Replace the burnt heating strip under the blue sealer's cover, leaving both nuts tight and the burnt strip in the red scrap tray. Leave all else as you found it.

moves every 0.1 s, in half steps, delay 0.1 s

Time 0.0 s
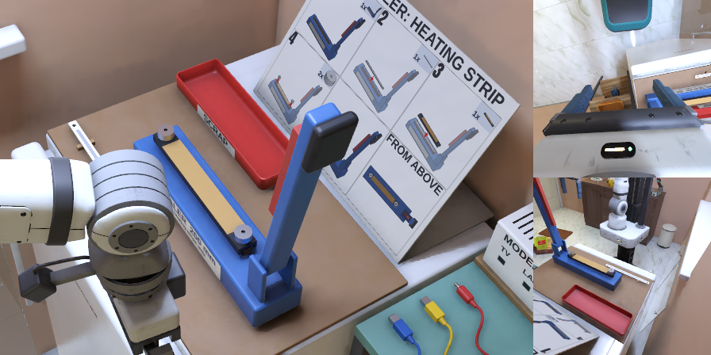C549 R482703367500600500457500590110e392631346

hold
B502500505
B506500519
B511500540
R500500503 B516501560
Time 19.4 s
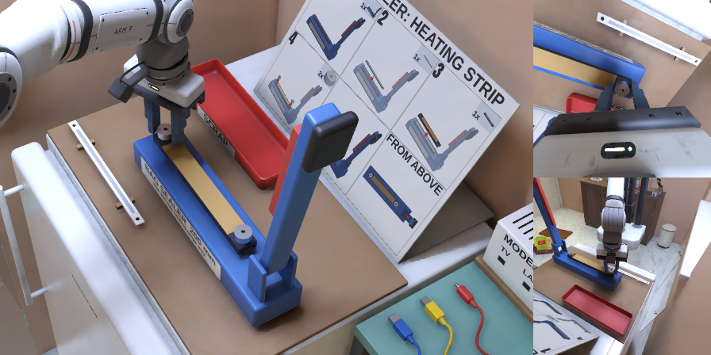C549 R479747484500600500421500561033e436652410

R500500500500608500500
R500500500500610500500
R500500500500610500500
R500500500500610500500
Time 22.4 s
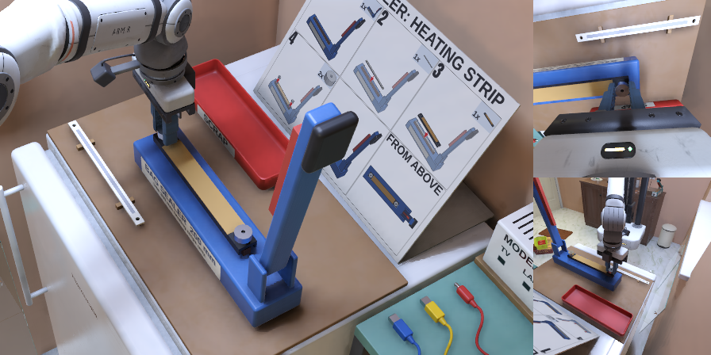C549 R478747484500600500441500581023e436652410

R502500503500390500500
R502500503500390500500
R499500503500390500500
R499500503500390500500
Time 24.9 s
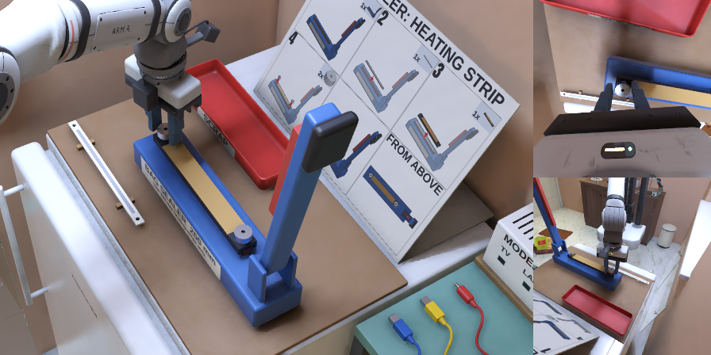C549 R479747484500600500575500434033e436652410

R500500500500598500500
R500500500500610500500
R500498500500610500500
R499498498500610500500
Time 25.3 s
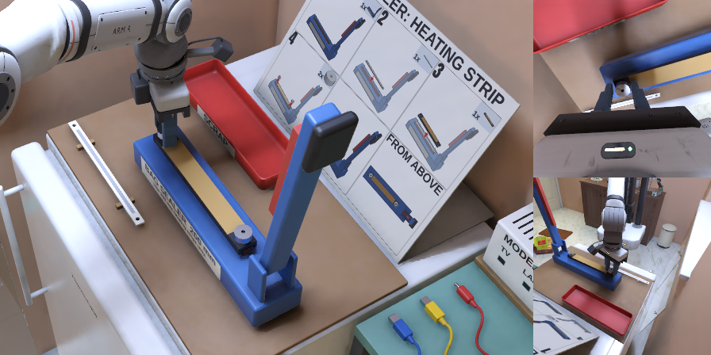C549 R479747484500600500524500403033e436652410

R500498500500610500500
R500500500500610500500
R500500500500610500500
R500500500500610500500
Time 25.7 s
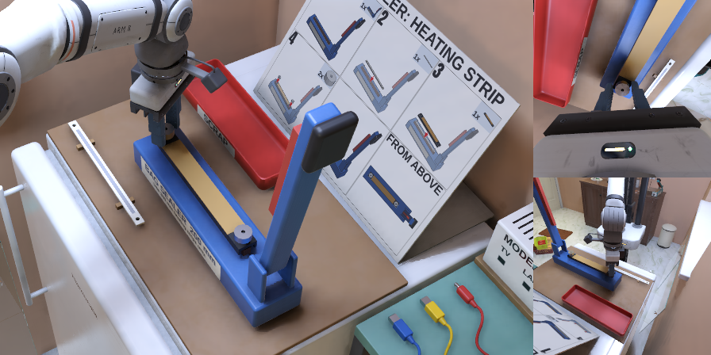C549 R479747484500600500448500414033e436652410

R500498500500610500500
R500500500500612500500
R500500500500612500500
R500500500500610500500
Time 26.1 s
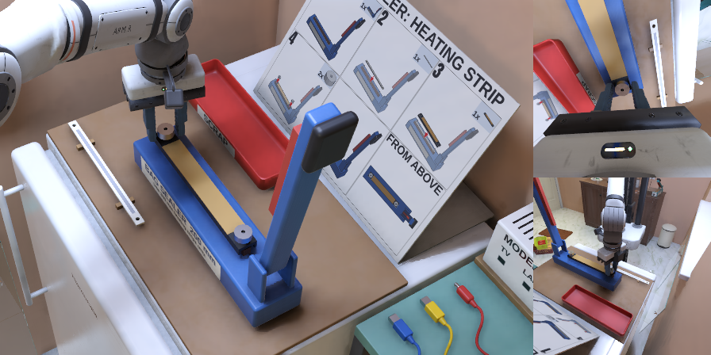C549 R479747484500600500403500477033e436652410

R500500500500610500500
R499500498500610500500
R499500498500610500500
R500500500500610500500
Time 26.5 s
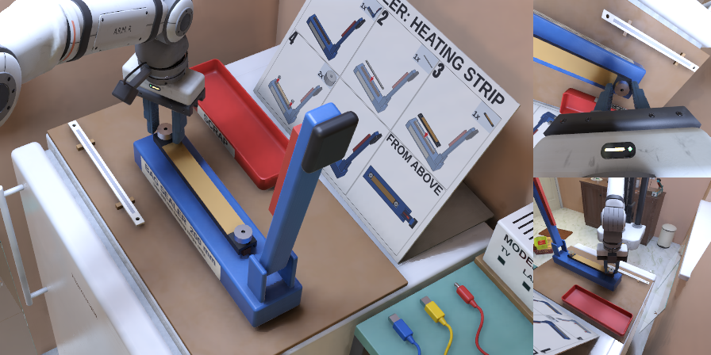C549 R479747484500600500415500553033e436652410

R500500500500610500500
R500500500500610500500
R500498500500610500500
R500498500500610500500
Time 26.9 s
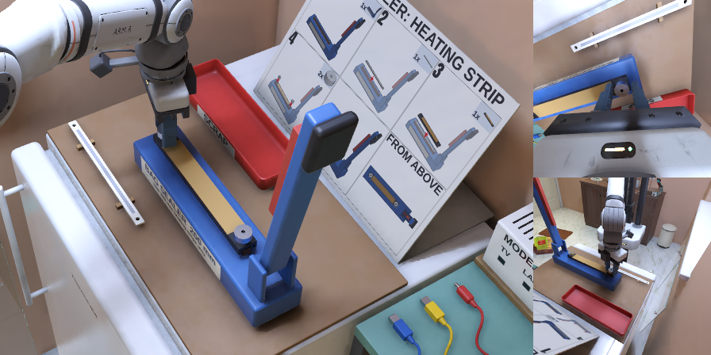C549 R478747484500600500478500598033e436652410

R500500500500610500500
R500500500500610500500
R500500500500610500500
R500498500500610500500
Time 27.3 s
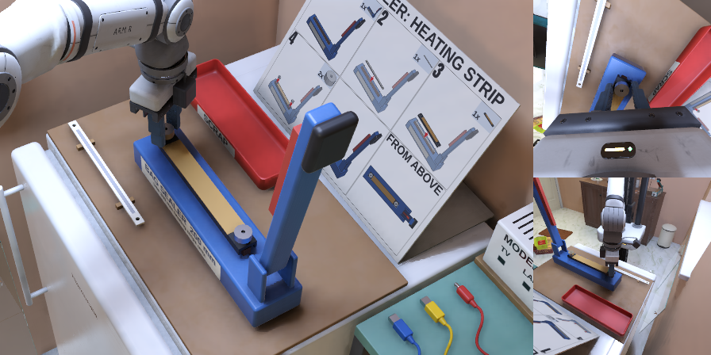C549 R478747484500600500554501584033e436652410

R499498498500588500500
R499500498500546500500
R500500500
hold
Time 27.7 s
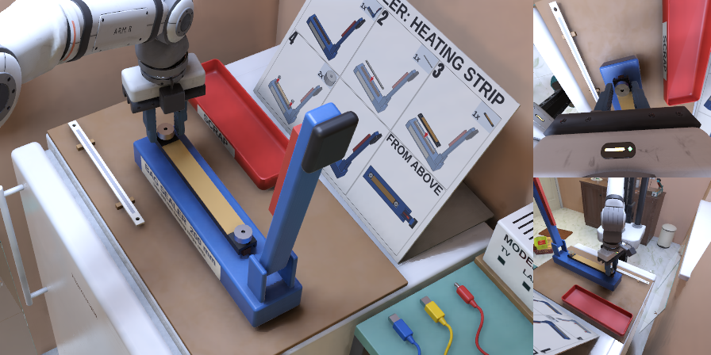C549 R478747484499600500592501539033e436652410

R500500500500498500467
hold
hold
hold
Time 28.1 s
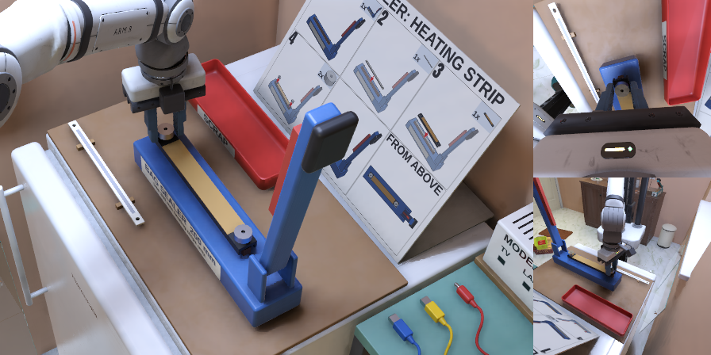C549 R478747484499600500592501539026e436652410

hold
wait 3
R500500500500456500500
R500500500500412500500
R500500500502392499500
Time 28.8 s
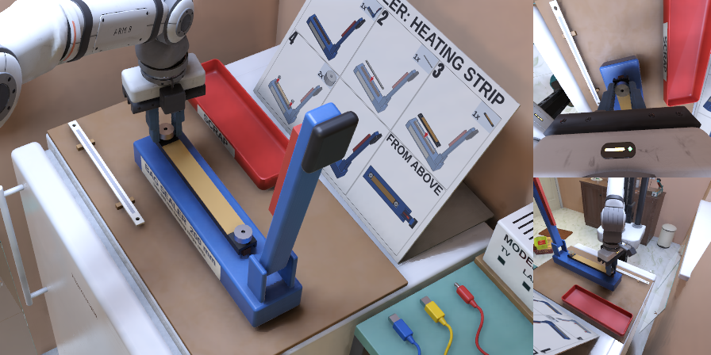C549 R478747484499600500587501549025e436652410

R500500500502390499500
R500498500500390500500
R500498500500390500500
R500498500500390500500
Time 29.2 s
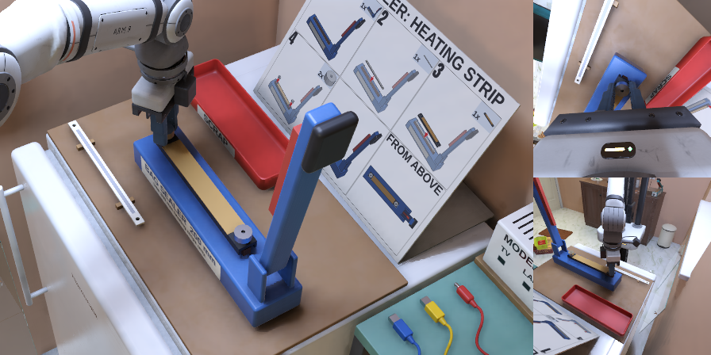C549 R478747484500600500527501596025e436652410

R500498500500390500500
R500498500500390500500
R501498502500390500500
R500500500500388500500
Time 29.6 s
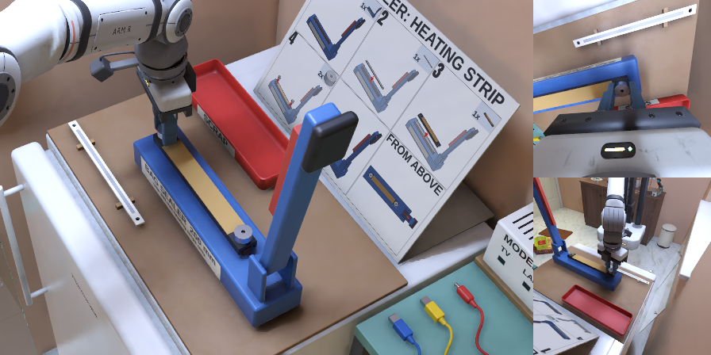C549 R478747484500600499451500587025e436652410

R500500500500388500500
R501500502500390500500
R501500502500390500500
R501500502500390500500
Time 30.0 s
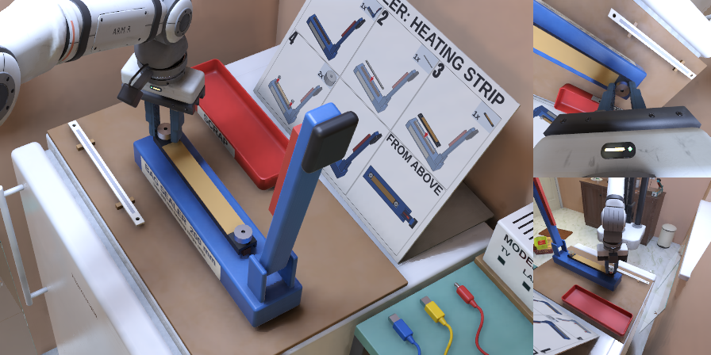C549 R479747484500600500403500526025e436652410

R501500502500390500500
R501500502500390500500
R499500503500390500500
R498500501500390500500
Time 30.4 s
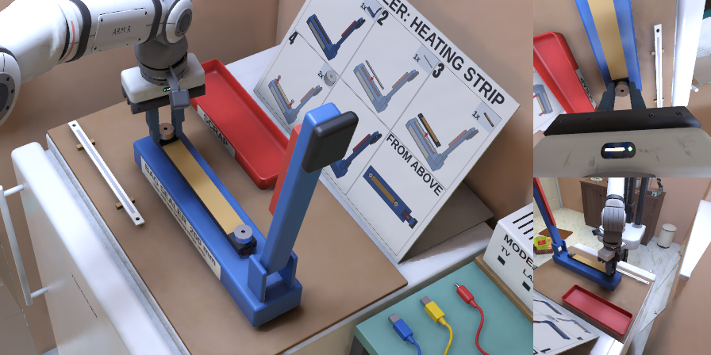C549 R479747484501600500414500450025e436652410

R498500501500388500500
R498500501498388501500
R498500501498390501500
R500500500500390500500
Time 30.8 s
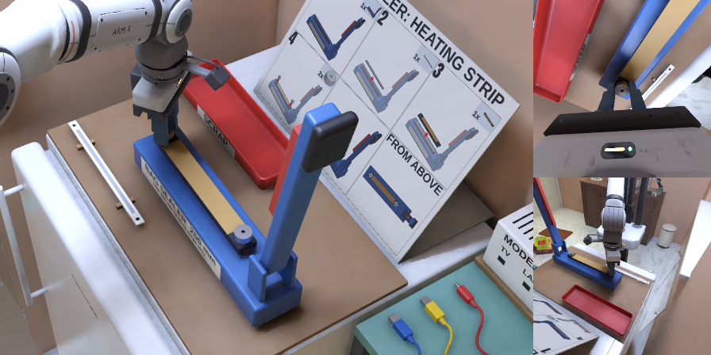C549 R479747484500600500476500403025e436652410

R500500500500390500500
R500500500500390500500
R500500500500396500500
R500500500500434500500
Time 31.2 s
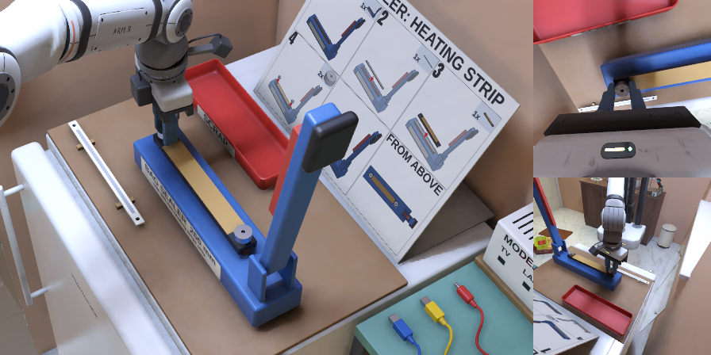C549 R479747484500600500552500414025e436652410

R500500500500474500500
hold
hold
R500500500500500500514
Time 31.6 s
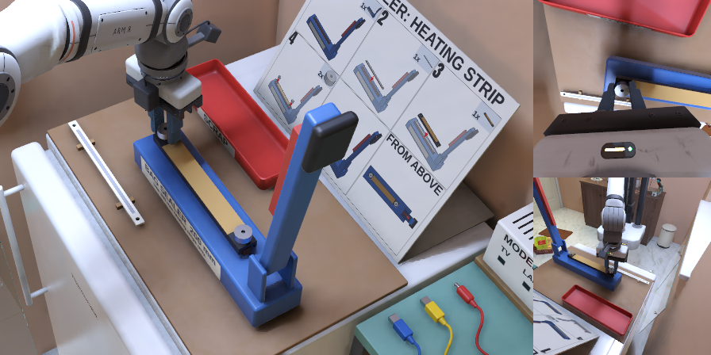C549 R479747484500600500575500433025e436652410

R500500500500500500508
hold
hold
R499500498500508500500
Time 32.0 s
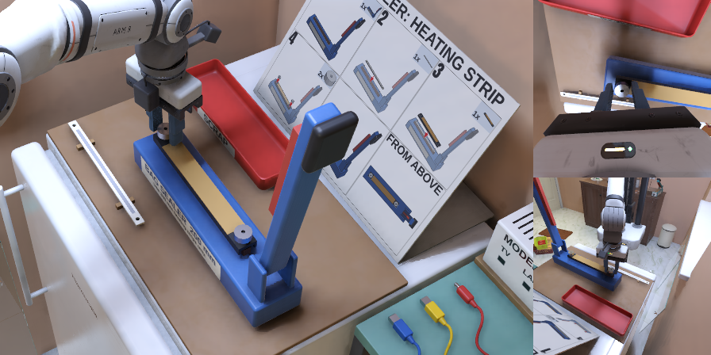C549 R479747484500600500575500434033e436652410

R499500498500544500500
R500498500500582500500
R500498500500604500500
R500500500500610500500
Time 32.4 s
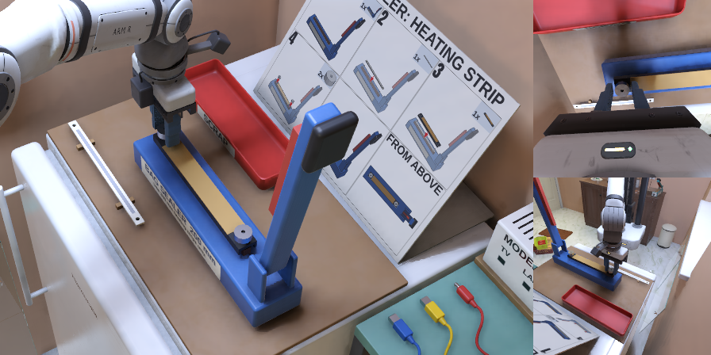C549 R479747484500600500544500410033e436652410

R500500500500610500500
R500500500500608500500
R500500500500608500500
R500498500500610500500
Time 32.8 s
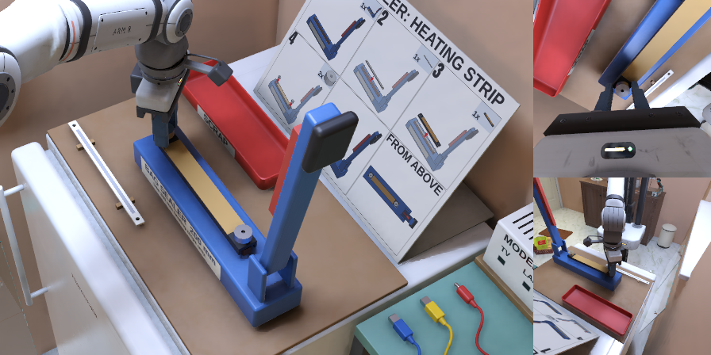C549 R479747484500600500467500405033e436652410

R500498500500610500500
R500500500500610500500
R500500500500608500500
R500500500500608500500
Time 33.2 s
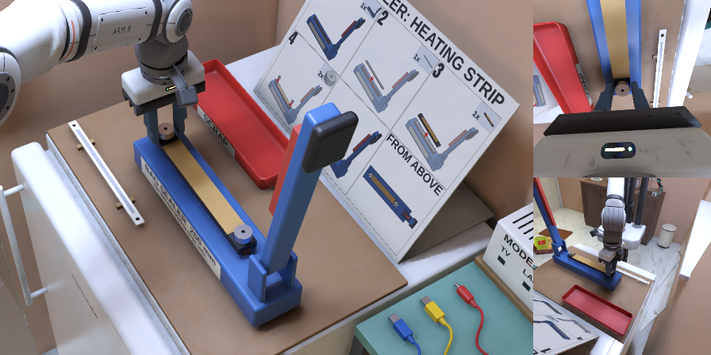C549 R479747484500600500410500457033e436652410

R500500500500610500500
R500500500500610500500
R500500500500608500500
R500500500500608500500
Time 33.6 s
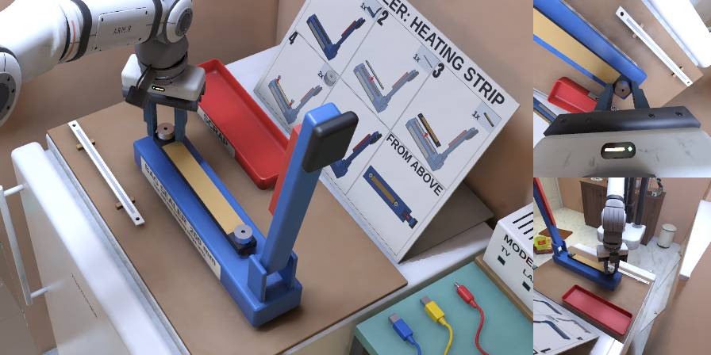C549 R479747484501600500406501533033e436652410

R500500500500610500500
R500498500500610500500
R500498500500608500500
R500500500500608500500
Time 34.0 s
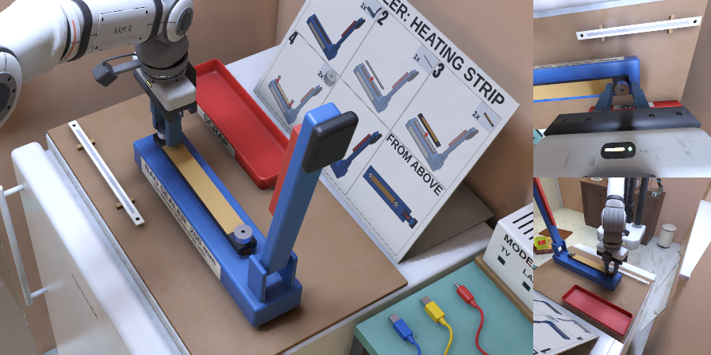C549 R479747484500600499456501590033e436652410

R500500500502610499500
R500500500502610499500
R499498498500608500500
R499500498500608500500
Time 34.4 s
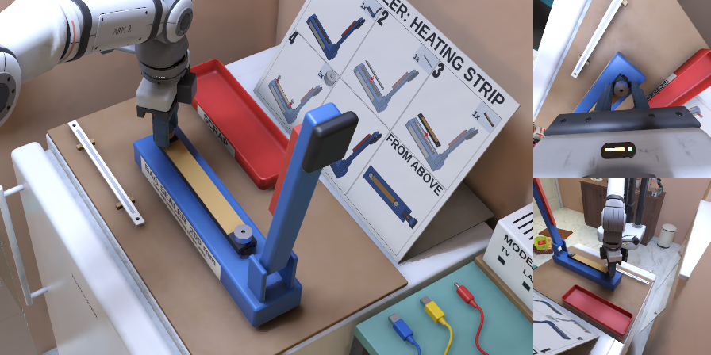C549 R479747484500600500533500595033e436652410

R498500501500610500500
R498498501500602500500
R498498501500566500500
R500500500
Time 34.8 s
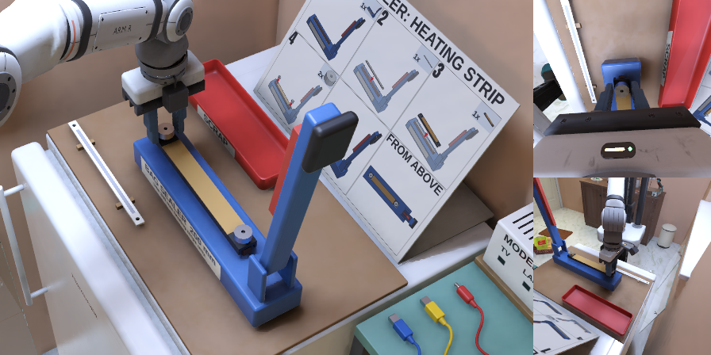C549 R478747484500600499588501548033e436652410

hold
R499500498500500500467
hold
hold
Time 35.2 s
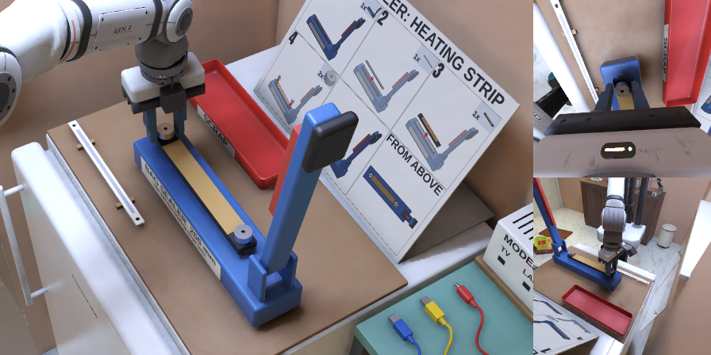C549 R478747484500600499590501544028e436652410

hold
hold
hold
R500500500500456500500
R500500500500412500500
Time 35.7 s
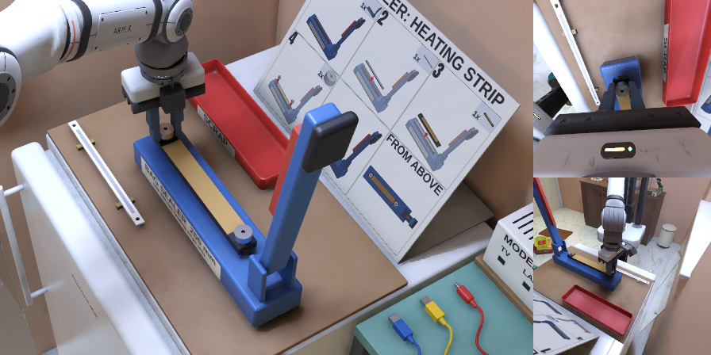C549 R478747484500600500590500544023e436652410

R500500500500392500500
R501500502500392500500
R501500502500392500500
R501500502501390502500
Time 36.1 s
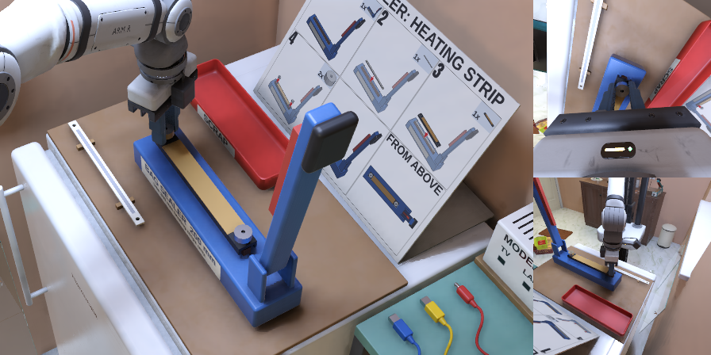C549 R478747484500600499542501591023e436652410

R501500502501390502500
R501500502500390500500
R501500502500392500500
R501500502500392500500
